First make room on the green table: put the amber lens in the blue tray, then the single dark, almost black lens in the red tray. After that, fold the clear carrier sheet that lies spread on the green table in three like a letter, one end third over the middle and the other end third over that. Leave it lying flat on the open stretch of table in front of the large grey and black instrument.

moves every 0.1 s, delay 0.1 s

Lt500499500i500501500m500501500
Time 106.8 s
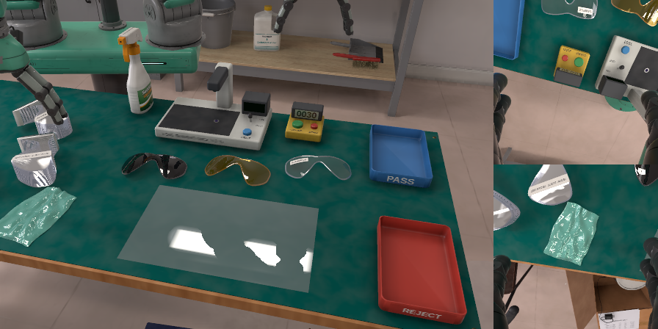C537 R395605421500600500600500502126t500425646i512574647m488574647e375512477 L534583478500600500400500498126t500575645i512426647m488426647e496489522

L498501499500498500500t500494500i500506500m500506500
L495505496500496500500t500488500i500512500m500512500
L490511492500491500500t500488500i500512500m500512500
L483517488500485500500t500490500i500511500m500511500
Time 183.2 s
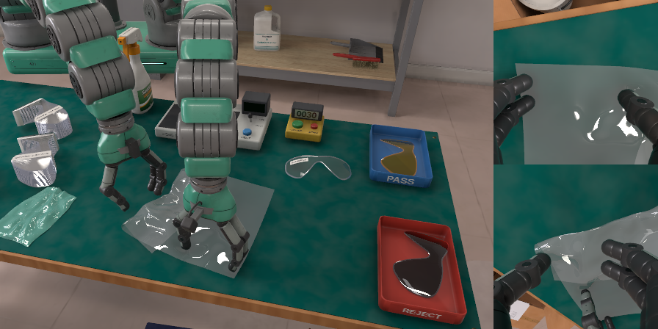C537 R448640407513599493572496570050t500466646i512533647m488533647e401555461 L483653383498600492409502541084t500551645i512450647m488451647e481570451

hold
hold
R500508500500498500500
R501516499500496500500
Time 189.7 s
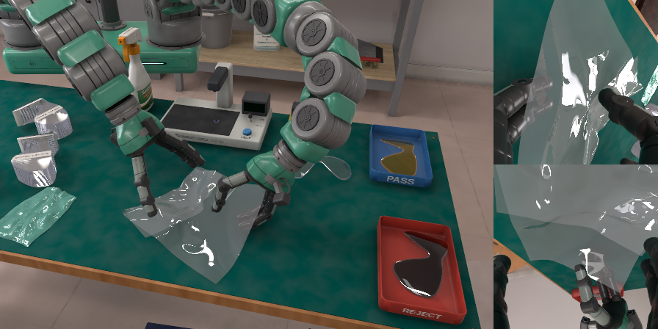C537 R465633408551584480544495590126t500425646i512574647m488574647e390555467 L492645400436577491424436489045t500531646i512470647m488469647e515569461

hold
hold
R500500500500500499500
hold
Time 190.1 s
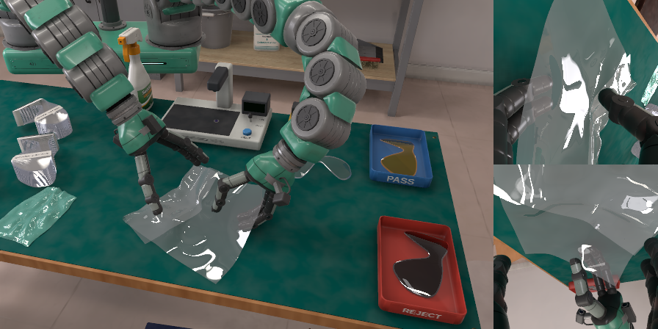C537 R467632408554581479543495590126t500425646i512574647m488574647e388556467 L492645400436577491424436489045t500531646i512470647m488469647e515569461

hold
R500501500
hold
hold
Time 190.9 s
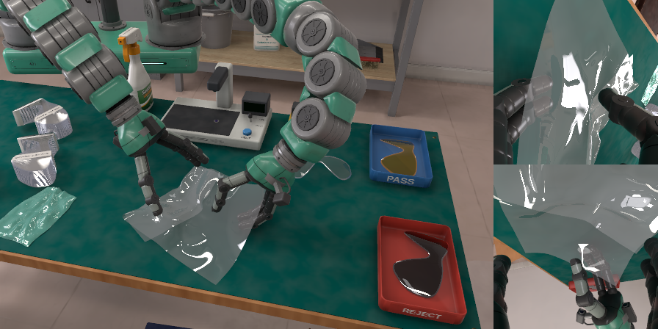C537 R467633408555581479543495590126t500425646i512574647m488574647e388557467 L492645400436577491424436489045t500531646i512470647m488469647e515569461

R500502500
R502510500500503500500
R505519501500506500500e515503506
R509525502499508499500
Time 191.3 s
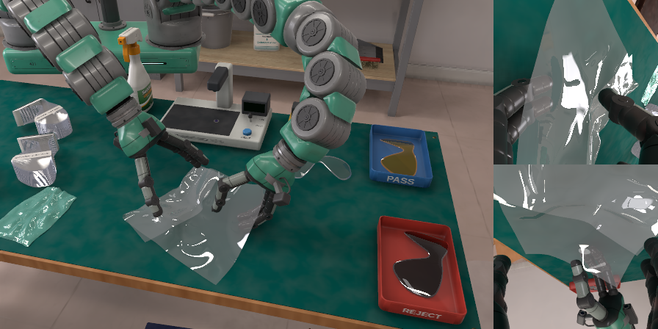C537 R467634408555581478544495590126t500425646i512574647m488574647e388557467 L492645400436577491424436489045t500531646i512470647m488469647e515569461

R510526501499508499500
R510527502499508499500
R511523501498507498500
R510520501498506499500
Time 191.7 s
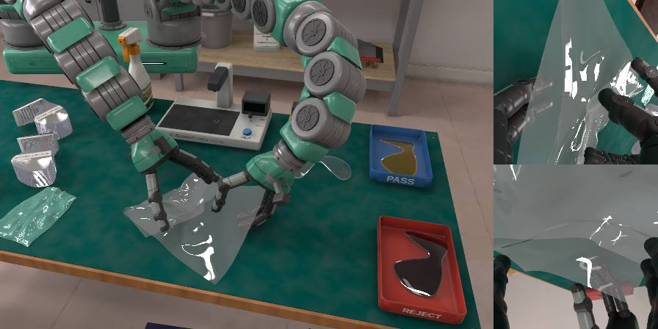C537 R471645408553580472553494584126t500425646i512574647m488574647e395562470 L492645400437577491424436489045t500531646i512470647m488469647e515569461

R508515501499504500500
R505511502
R503507500
R502504499
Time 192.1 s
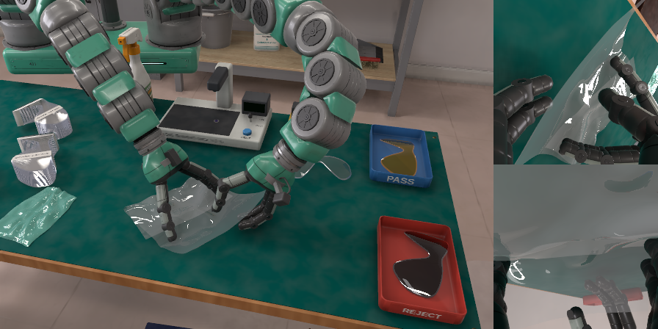C537 R474652409552579468558494582126t500424646i512574647m488574647e400565471 L492645400437577491424436489045t500531646i512470647m488469647e515569461

Rt500501500
Ri500499500
hold
Rt500502501
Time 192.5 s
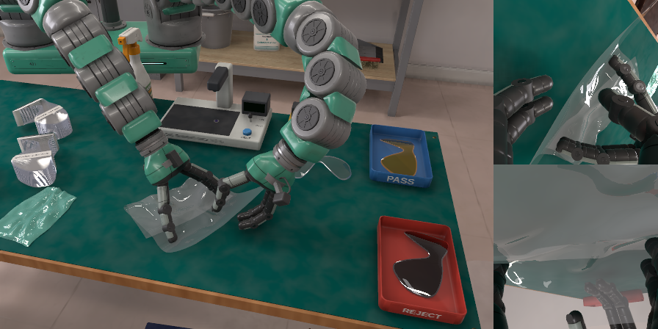C537 R475653409552579468558495581126t500424645i512575646m488574647e400566471 L492645400436577491424436489045t500531646i512470647m488469647e515569461

hold
Rt500503501i500498501
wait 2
Rt500503501
hold
Rt500504502i500497502
hold
L498498497
L493496491500501501500
L490492487499501503500
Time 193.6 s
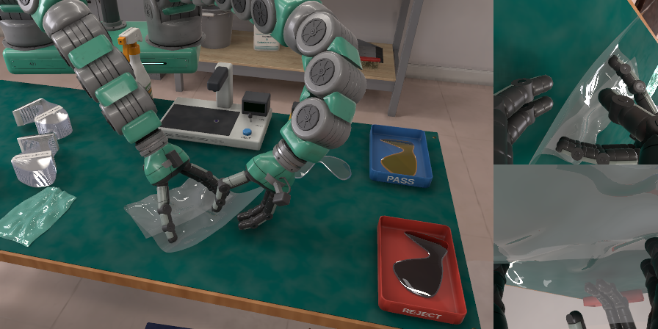C537 R474653409552579468558495581126t500424645i512575647m488574647e400566471 L492645400436577491424436489045t500531646i512470647m488469647e515569461

Ri500496501 L488488487499500505500
Rt500504502 L488485493499500507500
L489483498499500509500
L490482503499500510500
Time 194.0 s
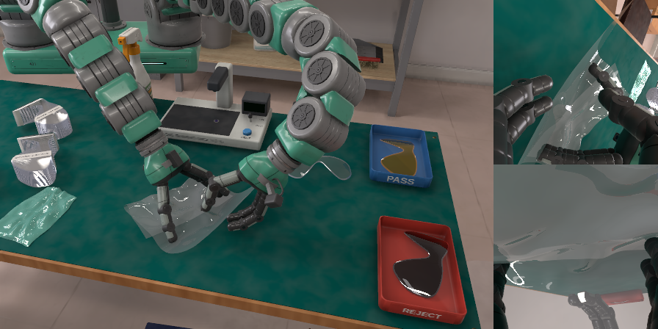C537 R475653409552579468558495581126t500424645i512575647m488574647e400566471 L487640395432573491428431491045t500531646i512470647m488469647e514573459

L487484507499500510500
L485487510499500510500
Rt500505501 L485492512499500511500
L487494511499500508500
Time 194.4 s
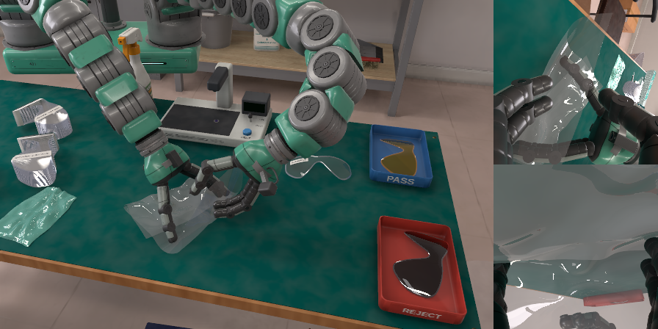C537 R474653409552579467558495581126t500424646i512574646m488574647e401566471 L481633398422562489438422492045t500531646i512470647m488469647e515570461

L487497510500500503500
L488499508500500499500
L490501507
Rt500505502i500496502 L494500504
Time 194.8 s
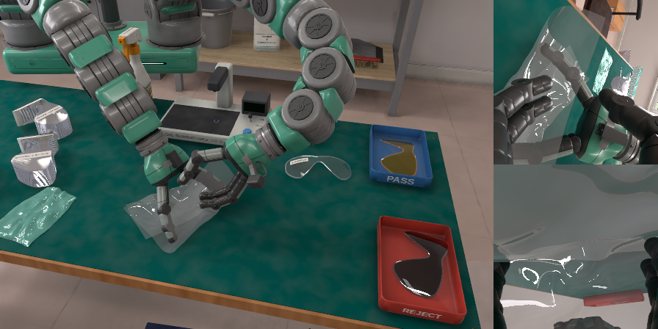C537 R474653409552579468558495581126t500425645i512574646m488574647e400566471 L476631402419557488444418492045t500531646i512470647m488469647e514564463

L497501502501501499500
hold
hold
hold
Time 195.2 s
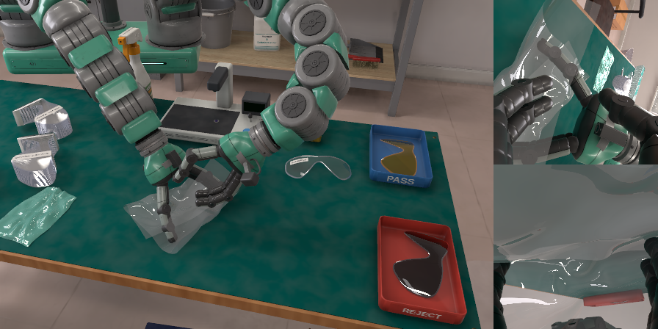C537 R474653409552579468558495581126t500425645i512574647m488574647e400566471 L474631403419558489442419492045t500531646i512470647m488469647e513562464

Rt500505503 L503499499502497499500t500505500i500495500m500495500
L506499498505493499500t500511500i500489500m500490500
Ri500496501 L507499497507491499500t500516500i500484500m500485500
Rt500505502 L507499498509490498500t500518500i500482500m500482500
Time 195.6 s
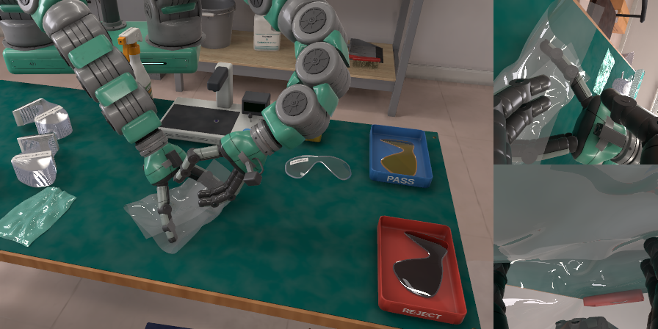C537 R474653409552579468558495581126t500425646i512574647m488574647e400566471 L475631402420559487442419487053t500535646i512466647m488465647e513561464

Ri500496501 L508499498510488497500t500518500i500481500m500481500
L508500499510487497500t500519500i500481500m500481500
Rt500505501 L508500499510486497500t500519499i500481499m500481499
R501502500 L508499499511486497500t500518499i500483499m500483499
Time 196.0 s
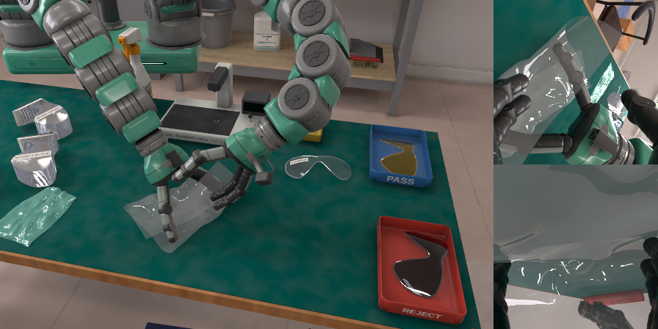C537 R474653409552579467558495581126t500425646i512573647m488574647e401566471 L479631401425563483444424467097t500557646i512443648m488444647e512557466

L508500500512485497500t500511500m500488499
L509501499513484497500
Rt500505502i500497501 L509501499513484497500t500502500
L509502499512485496500
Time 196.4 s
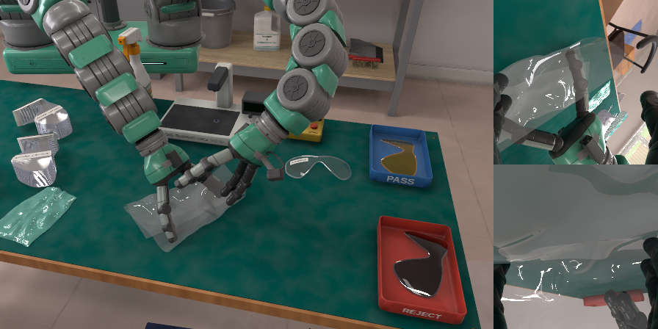C537 R475653409552579467558495581126t500425645i512573647m488574647e400566471 L482631401431569478451434443126t500575646i512426646m488426646e510552467

L509502499512485496500
L509503499512485497500
L508503500511486497500t500499500
Ri500498501 L508503500510487497500
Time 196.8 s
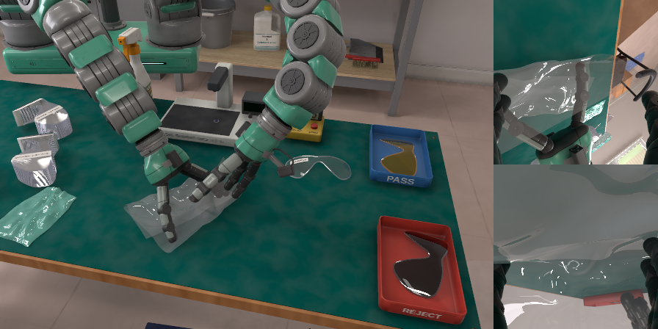C537 R475653409552579467558495581126t500425645i512573647m488574647e401566471 L486632401439576477464448423126t500576645i512426646m488426646e508548468

L508503500510488497500
L508504500509489498500
L507503499508490498500
L506503500506492498500
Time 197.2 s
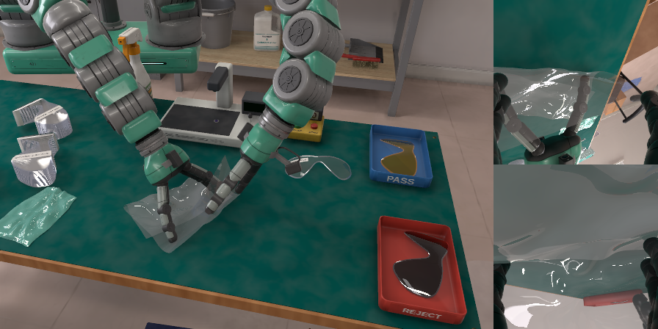C537 R474653409552579467558495581126t500425645i512574647m488574647e400566471 L490634401446581478477461411126t500575645i512426646m488426646e507547467

Ri500498501 L503501500504496499500
hold
hold
hold
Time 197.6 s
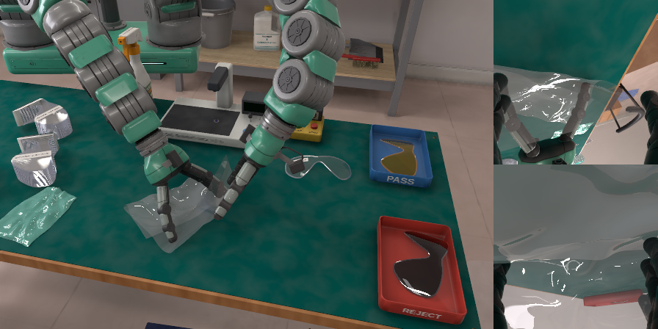C537 R474653409552579467558495581126t500425645i512574647m488574647e400566471 L491635401448583480483467407126t500575645i512426646m488426646e506547467

hold
Ri500499501
hold
Ri500499500
L500501499500500499500
L498503498505501496500
L495506497510504492500
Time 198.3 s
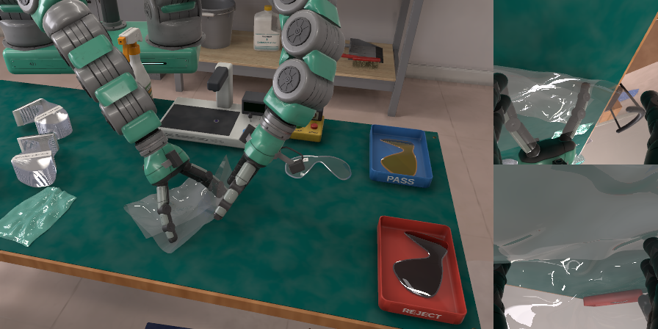C537 R474653409552579467558495581126t500425645i512574647m488574647e400566471 L491635401449584480483467407126t500575645i512426646m488426646e506547467

L492508497512507489500
L492509498511508487500e480517479
L490508500509510486500
L490506501507512486500
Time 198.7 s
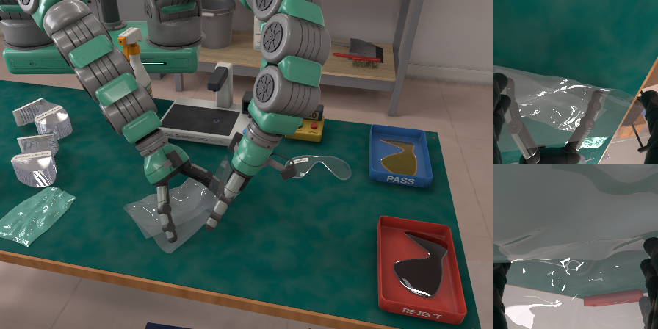C537 R474653409552579467558496581126t500425645i512574646m488574647e401566471 L489638400461592498472485405126t500575645i512426647m488426646e499552459

R500500500 L489505501505513489500
R498498501t500504502 L490503503503513494500
R493492505501501499500 L492500503501511497500
R486486509500502499500 L493499503500509499500
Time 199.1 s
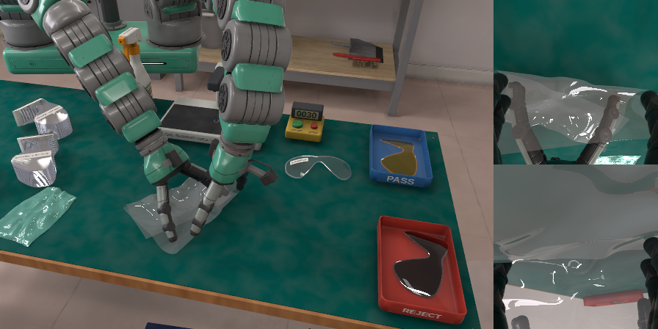C537 R474652409552579467558495581126t500427646i512573647m488574647e400565471 L485640401476597511454498411126t500575645i512426647m488426646e490556453

R479488514500502499500t500498499i500501500e487487522 L494498503500507500500
R474495518501502500500t500496499e489488526 L496498503500505500500
R475503516t500496498e497491523 L496497503500504500500
R480509512e504494517 L496497503
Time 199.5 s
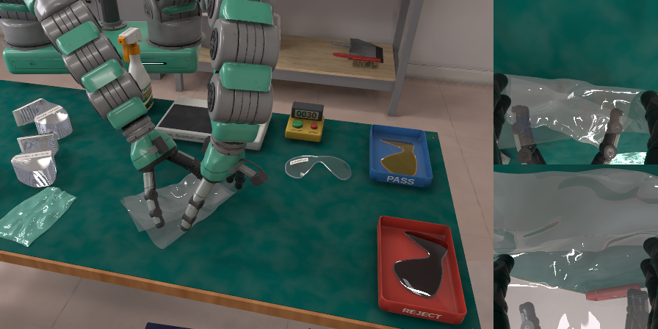C537 R466648415552578466561495579126t500427647i512574647m488574647e395561480 L483639402478597513444499417126t500575645i512426647m488426646e488555453

R488511507e507498509 L496498503500502500500
R496510504e506501503 L495498503501503500500
R499508502500500501500e504502500 L496499502
Re503501501 L497500501
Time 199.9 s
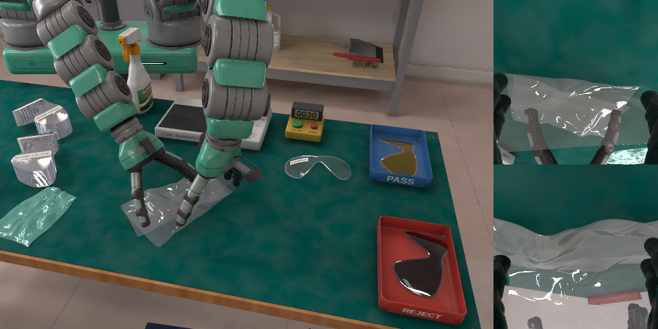C537 R460652418552578466561494579126t500425645i512574647m488574647e396560484 L481638404479597514441499419126t500575645i512426647m488426646e486554454

hold
hold
R500502501i500499500 L500500500
hold
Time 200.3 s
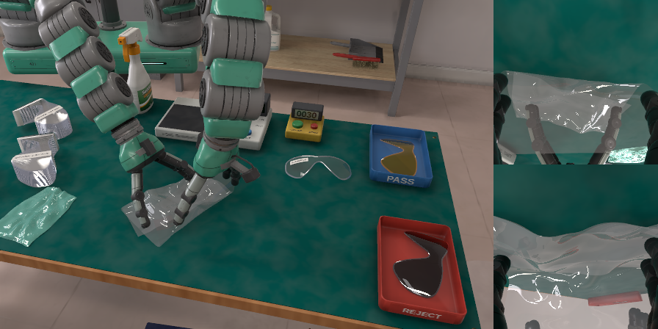C537 R460653418551579465561495579126t500425645i512574647m488574647e397560484 L480638404479597515441500419126t500575645i512426647m488426646e486554453

hold
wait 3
Rt500500501 L496499503499503501500
L492498507498506501500
Ri500499501 L487498510499508501500
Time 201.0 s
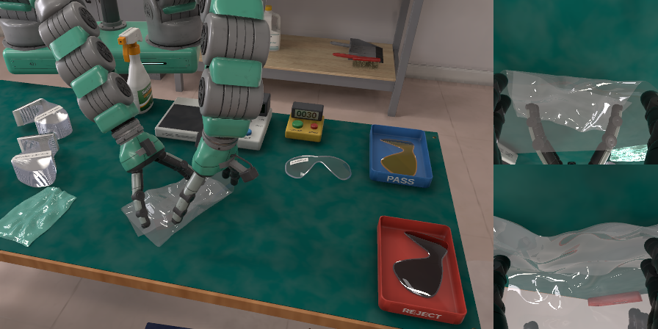C537 R460653418551579465561495579126t500425646i512574646m488574647e397560484 L479638405479597515438498421126t500575645i512426647m488426646e486553454

L484500511499507501500
L483503511499506500500
Rt500500499 L484507512501505500500
L486508509501503500500
